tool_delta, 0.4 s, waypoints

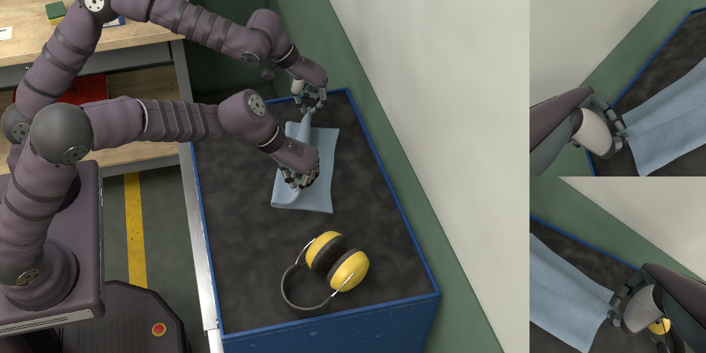R 28 1023 892, -1 100 -1, 99 0 -13, 0, tips 15 32 139, 15 50 139, 7 37 66, -10 36 58, -23 36 52. L 62 1023 1140, -1 100 0, -99 -1 14, 0, tips 15 -33 139, 15 -50 139, 7 -37 66, -9 -36 58, -23 -36 52. Camera 2062, -4 74 67, 100 5 0

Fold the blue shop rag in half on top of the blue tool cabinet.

R499543549499500500500t501510497i502494498m500500500r500500500l500500500 L501458549501500500500t500491498i501508497m500500500r500500500l500500500
